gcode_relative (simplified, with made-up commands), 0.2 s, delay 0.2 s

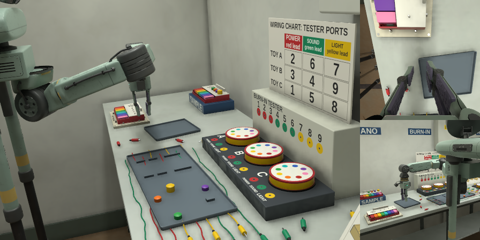R 588 224 85, 1 1 -100, 100 1 1, 29. Base. Camera 420 -1267 522, 20 93 -31, 97 -24 -9

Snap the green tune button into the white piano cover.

G91 G1 X-1.4 Y-56.4 Z0.2
